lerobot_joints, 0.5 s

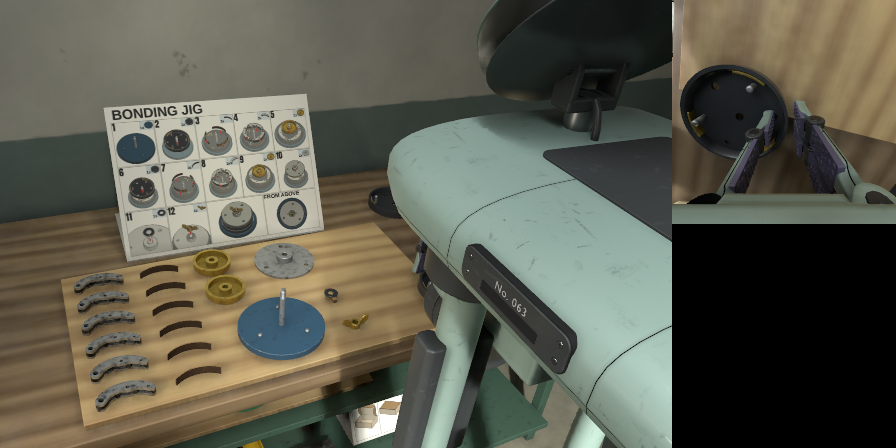R joints 93 88 -77 128 -76 96 -71, 545 -148 36, -1 16 -99, 95 30 4, 24. Torso joints 612. Base. Camera -271 462 726, 77 -37 -52, -39 -92 8
{"j1.pos": 93.4, "j2.pos": 88.0, "j3.pos": -77.3, "j4.pos": 128.2, "j5.pos": -75.9, "j6.pos": 96.3, "j7.pos": -71.3, "grip.pos": 20, "t1.pos": 611.7, "forward.pos": 0.0, "left.pos": 0.0, "turn_left.pos": 0.0}

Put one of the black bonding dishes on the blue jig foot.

{"j1.pos": 93.1, "j2.pos": 88.2, "j3.pos": -77.3, "j4.pos": 128.5, "j5.pos": -76.4, "j6.pos": 96.1, "j7.pos": -71.1, "grip.pos": 12, "t1.pos": 611.6, "forward.pos": -0.1, "left.pos": 0.1, "turn_left.pos": 0.0}
